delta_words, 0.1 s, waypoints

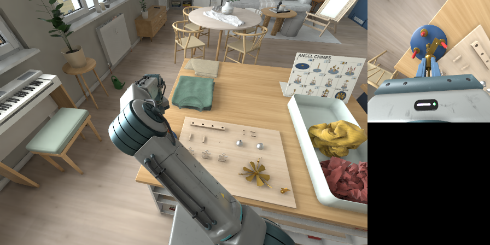R -125 608 558, 0 100 0, 80 0 60, 11. Base. Head 10 48. Camera 783, 0 74 67, 100 0 0

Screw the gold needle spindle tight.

R down 1 cw 1 close 11 E499500
